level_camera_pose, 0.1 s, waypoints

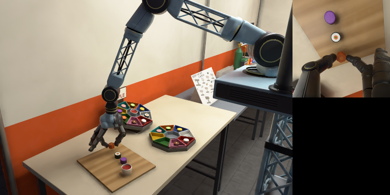R -171 652 1085, -3 100 -1, -94 -3 -33, 27, tips 0 -26 176, 30 108 170, 0 24 178, -30 100 174. Camera 717, 0 34 94, 100 -1 0
R457663521497600499406497467027t500500500i500500500m500500500r500500500

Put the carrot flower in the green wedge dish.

R460661522497600499405496468012t500507498i500501499m500490497r500502498
